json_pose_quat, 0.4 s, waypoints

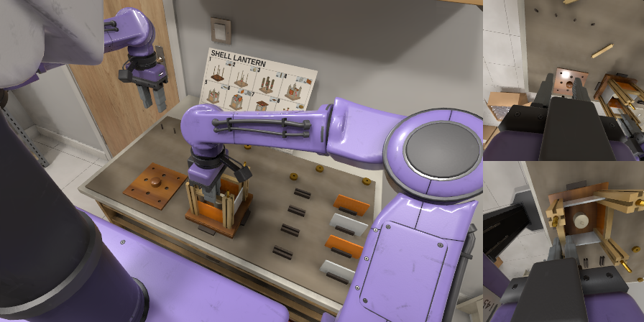R 347 58 143, 0 0 -100, 100 -1 0, 11. L 519 341 218, 0 0 -100, 0 -100 0, 40. Base. Camera 39 -136 626, 65 26 -71, 40 -92 3
{"right": {"position": [0.347, 0.058, 0.143], "rotation": [0.002, 0.709, 0.705, -0.001], "gripper": 0.011}, "left": {"position": [0.519, 0.341, 0.218], "rotation": [0.000, -1.000, 0.001, 0.001], "gripper": 0.040}, "base": [0.000, 0.000, 0.000]}

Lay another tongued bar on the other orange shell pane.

{"right": {"position": [0.347, 0.058, 0.105], "rotation": [0.002, 0.709, 0.706, 0.000], "gripper": 0.000}}
